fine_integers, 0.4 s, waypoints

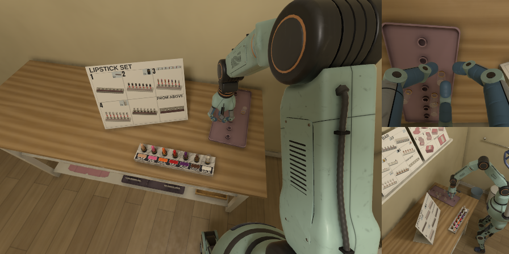R 503 56 125, -1 1 -100, 70 71 0, 25, tips 0 -21 146, 18 10 147, -18 11 146. Base. Head -3 56. Camera 41 207 746, 56 -3 -83, -5 -100 0
50329,5576,12505,-11850,-28990,-31,2530,0,-2063,14629,1781,1007,14678,-1798,1056,14616,0,0,0,-491,9775

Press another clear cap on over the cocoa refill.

57059,2924,11615,-11899,-29044,-27,2495,0,-2019,14629,1708,983,14628,-1712,985,14611,2,-7,0,-586,9831
